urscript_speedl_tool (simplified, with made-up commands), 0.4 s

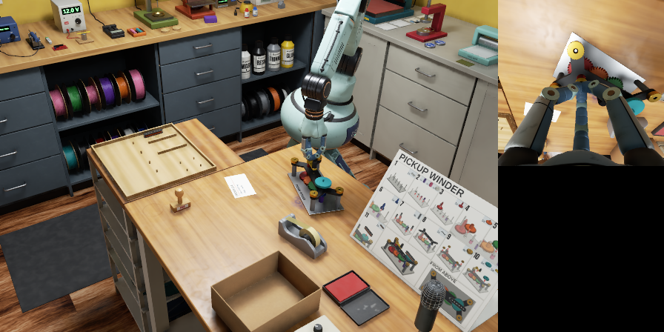R 217 915 1414, 1 100 -2, 24 -2 -97, 0, tips 0 -5 146, 6 4 146, -5 4 147. Base. Camera 1824, 0 56 83, 100 -1 0

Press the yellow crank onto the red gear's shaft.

speedl(in_tool([0.000, 0.002, -0.052, 0.00, 0.00, 0.00]), a=5)
rq_move(224)
set_thumb([0.000, -0.023, 0.020])
set_index([0.025, 0.014, 0.030])
set_middle([-0.025, 0.014, 0.033])
set_base([0.000, 0.000, 0.000])
